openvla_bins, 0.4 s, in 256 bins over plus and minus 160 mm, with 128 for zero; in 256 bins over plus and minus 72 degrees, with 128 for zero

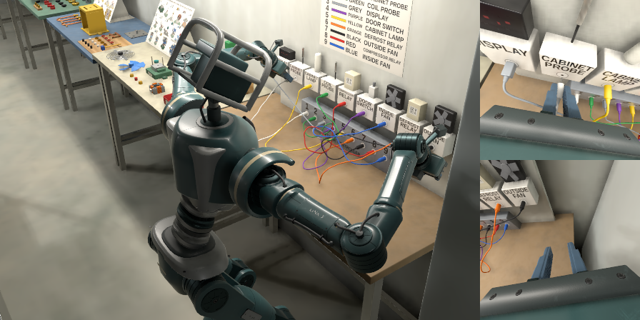R 516 35 1380, 54 33 78, 69 35 -63, 30. L 198 -335 2089, 61 40 68, 54 43 -73, 12. Base. Camera 1021, -4 -85 -53

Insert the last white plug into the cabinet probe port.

128 128 128 128 128 128 70 134 126 131 128 128 128 1 128 128 128
